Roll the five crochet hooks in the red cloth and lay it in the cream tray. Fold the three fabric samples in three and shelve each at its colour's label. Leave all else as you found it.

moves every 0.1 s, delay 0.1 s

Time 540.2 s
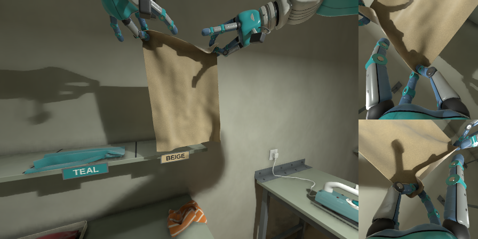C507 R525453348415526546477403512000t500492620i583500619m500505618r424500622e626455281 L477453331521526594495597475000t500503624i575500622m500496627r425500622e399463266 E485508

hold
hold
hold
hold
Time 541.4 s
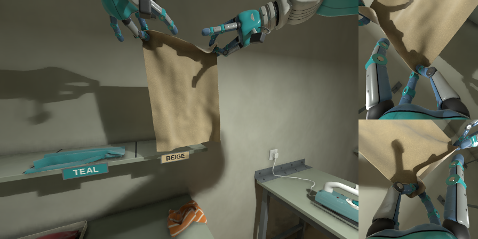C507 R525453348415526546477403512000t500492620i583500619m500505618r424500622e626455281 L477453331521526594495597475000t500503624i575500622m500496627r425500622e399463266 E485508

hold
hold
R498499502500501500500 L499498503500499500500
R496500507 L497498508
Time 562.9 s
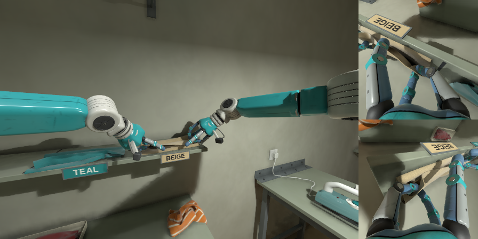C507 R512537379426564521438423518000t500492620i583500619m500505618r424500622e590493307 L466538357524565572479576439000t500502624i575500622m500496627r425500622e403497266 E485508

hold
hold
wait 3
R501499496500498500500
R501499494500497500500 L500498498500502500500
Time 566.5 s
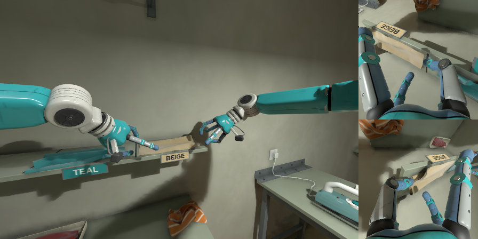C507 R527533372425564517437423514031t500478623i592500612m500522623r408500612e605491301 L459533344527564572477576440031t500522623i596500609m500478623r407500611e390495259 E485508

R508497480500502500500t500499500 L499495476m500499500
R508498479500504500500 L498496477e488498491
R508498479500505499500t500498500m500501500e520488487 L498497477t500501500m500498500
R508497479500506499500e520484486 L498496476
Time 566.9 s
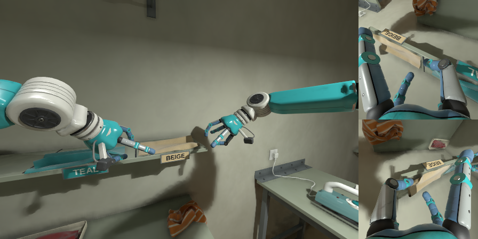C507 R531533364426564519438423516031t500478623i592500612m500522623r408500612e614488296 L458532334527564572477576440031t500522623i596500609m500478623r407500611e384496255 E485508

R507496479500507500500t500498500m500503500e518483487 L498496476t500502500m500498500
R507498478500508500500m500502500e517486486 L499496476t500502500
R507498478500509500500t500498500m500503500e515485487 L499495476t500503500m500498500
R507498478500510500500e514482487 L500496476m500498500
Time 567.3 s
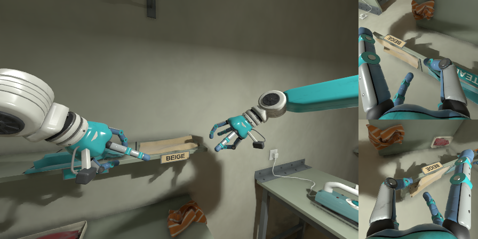C507 R534533355429565527439424523035t500475623i592500612m500524623r408500612e622482290 L458532324527564572477576440035t500524623i596500609m500476623r407500611e380496250 E485508

R507497478500510500500t500498500m500502500e511481488 L499498477t500502500m500498500
R506496482500508501500e510484489 L499497482
R504498486500506501500e505491493 L500498486
R502498493 L501498493
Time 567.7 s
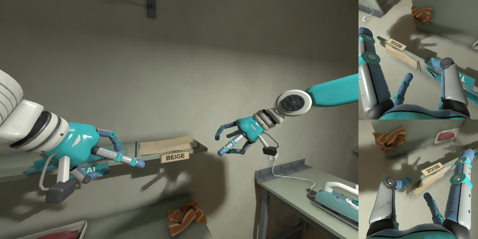C507 R537533347433565537443424531039t500474623i592500612m500526623r408500612e628475285 L457531315527564572477576440039t500526623i596500609m500474623r407500611e377496247 E485508

hold
R500497500 L500497500
hold
hold
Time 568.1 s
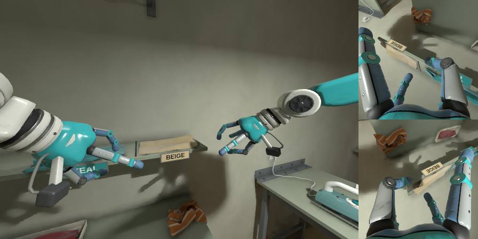C507 R538531345434564539444423532040t500473623i592500612m500526623r408500612e628472284 L457530313527564571477576440040t500527623i596500609m500474623r407500611e376496246 E485508

R501501499 L500501499
R501506499e502512499 L500506499e501515497
R500511499e502520498 L500510499e502525496
R500514499e502523498 L500514499e502528497
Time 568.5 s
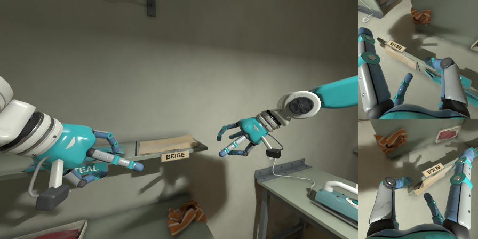C507 R538533345434564539444423532040t500473623i592500612m500526623r408500612e629473284 L457531313527565571477576439040t500527623i596500609m500474623r407500611e377497246 E485508

R501517500e502525498 L500517499e502529498
R500520499e501527499 L500520499e502532498
R500524499e501529499 L500524499e503534497
R500524499e501529499 L501524499e503533497
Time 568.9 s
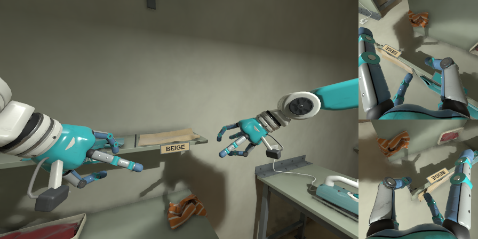C507 R538533345434564539444423532040t500473623i592500612m500526623r408500612e629475283 L457531313527565571477576440040t500527623i596500609m500474623r407500611e377502245 E485508

R500521500e501526499 L501521499e502529498
R500518500e501524499 L500518500e501526499
R500520499e501525499 L500521499e501527498
R500519499e501524499 L500520499e502526499
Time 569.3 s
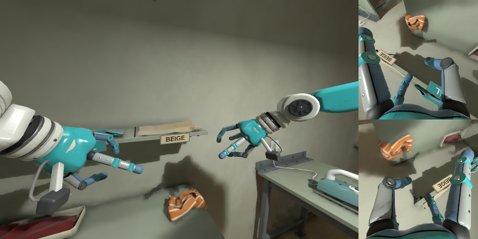C507 R538534345434564539444423532040t500473623i592500612m500526623r408500612e629478283 L457532313527565571477576440040t500527623i596500609m500474623r407500611e378505244 E485508

R501519499e501524499 L500518499e502525499
R501518499e501523499 L500518499e501525499
R500519499e501524499 L500519499e501526499
R500520499e501525499 L500520499e502527499
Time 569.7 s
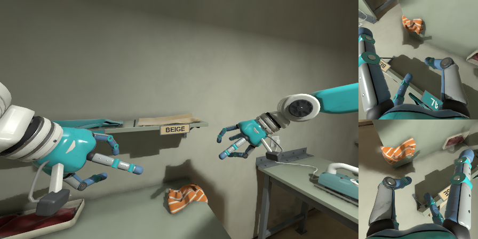C507 R538534345434564539444423532040t500473623i592500612m500526623r408500612e630479282 L457532313527565571477576440040t500527623i596500609m500474623r407500611e379508243 E485508

R500519499e501524499 L501519499e502525500
R500519499e500523500 L501519499e502525500
R500520499e500524500 L500520499e502526499
R500519499e501524500 L500519499e501525499
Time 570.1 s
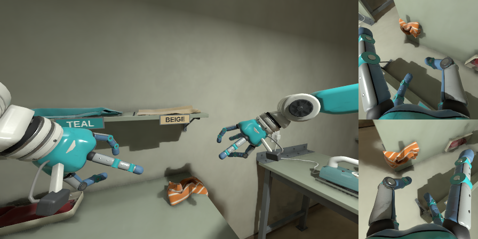C507 R538534345434564539444423532040t500473623i592500612m500526623r408500612e630481282 L457532313527565571477576440040t500527623i596500609m500474623r407500611e379510243 E485508

R500519499e501524500 L500518500e501525500
R500520500e500525500 L500520500e502527499
R500520500e500524500 L500520499e502526499
R501519499e501523499 L500519499e501524500
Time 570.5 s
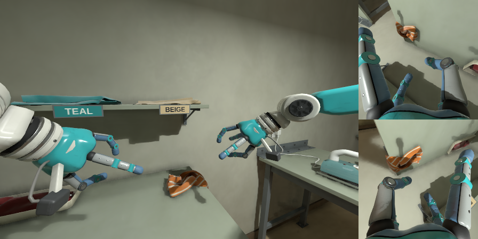C507 R538534345434564539444423532040t500473623i592500612m500526623r408500612e630482282 L457532313527565571477576439040t500527623i596500609m500474623r407500611e380512242 E485508

R500518499e501523499 L500518499e502525500
R500518499e501523500 L500518499e502526500
R500519499e501525500 L500519499e502527500
R500520500e501526499 L500520499e503528500
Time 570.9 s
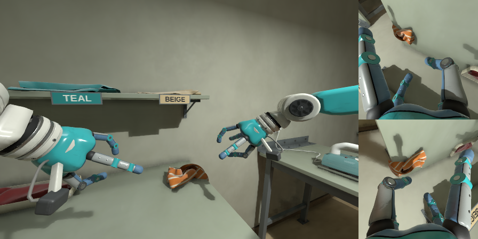C507 R538534345434564539444423532040t500473623i592500612m500526623r408500612e630483282 L457532313527565571477576440040t500527623i596500609m500474623r407500611e381513242 E485508

R500518499e501525499 L501518500e503527500
R500514499e501522499 L501514500e503525501
R501510499e501518499 L500510499e502521502
R500505499e501513499 L500506499e502515501
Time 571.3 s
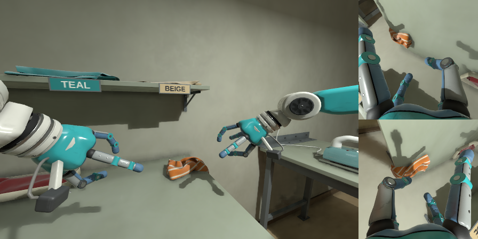C507 R538533345434564539444423532040t500473623i592500612m500526623r408500612e631484281 L457530313527565571477576440040t500527623i596500609m500474623r407500611e382516242 E485508

Re500507499 Le503508499
hold
hold
hold
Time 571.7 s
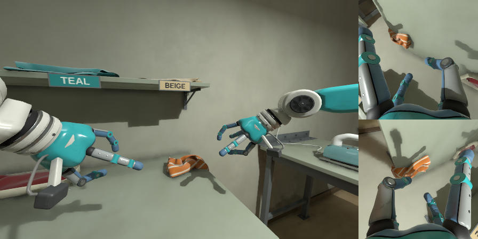C507 R538532345434564539444423532040t500473623i592500612m500526623r408500612e631486281 L457530313527564572477576440040t500527623i596500609m500474623r407500611e383518242 E485508

R501499500
E499502
E497519
E494547
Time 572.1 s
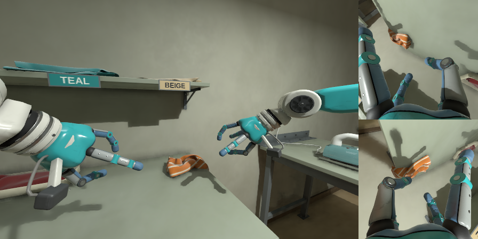C508 R538532345434564539444423532040t500473623i592500612m500526623r408500612e631486281 L457530313527564572477576440040t500527623i596500609m500474623r407500611e383518242 E485508

E491574
E490586
E491574
E494547
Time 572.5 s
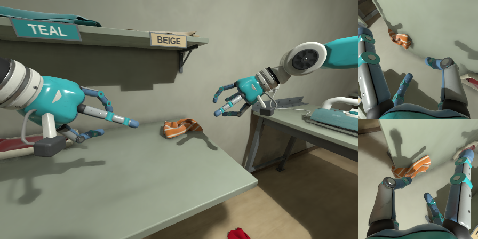C525 R534524347433564536443423530040t500473623i592500612m500526623r408500612e629478287 L454522312524565572480576439040t500527623i596500609m500474623r407500611e382511239 E483525

hold
hold
hold
hold
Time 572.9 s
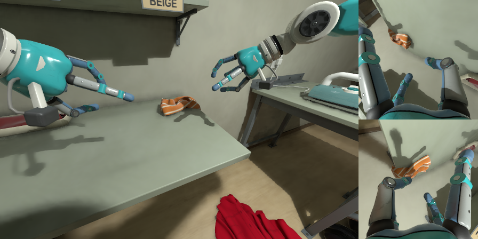C531 R532521349432564535443423529040t500473623i592500612m500526623r408500612e628476291 L453519313523565573481576438040t500527623i596500609m500474623r407500611e382508238 E482532

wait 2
R505503502500499502500
R510508506499498503500m500499500
R515514512499497505500t500501500i503500497
R517520516499496506500t500500501i504500496
